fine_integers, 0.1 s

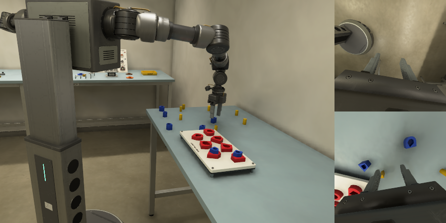R 507 -535 929, -1 1 -100, 95 -32 -1, 55. L 345 479 1005, 0 0 -100, 84 54 0, 56. Base. Camera -783 -839 1357, 86 40 -31, 43 -90 4
50653,-53540,92871,-25425,-18267,14,5488,34454,47936,100525,-15064,-27515,-34,5581,0,0,0

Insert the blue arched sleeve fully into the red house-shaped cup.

55502,-52205,92456,-25361,-18559,-22,5488,34441,47969,100503,-15066,-27517,-24,5581,0,0,-4
